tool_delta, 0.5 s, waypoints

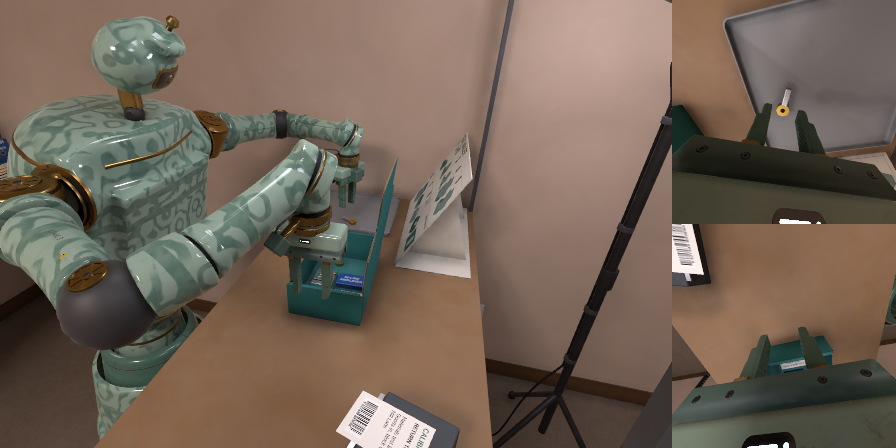R -39 397 509, 0 100 1, -96 0 26, 40. L 37 490 1062, 0 100 0, 64 0 77, 34. Base. Camera 565, 0 47 88, 100 0 0

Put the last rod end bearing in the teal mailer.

R500500500 L500504557500499504500
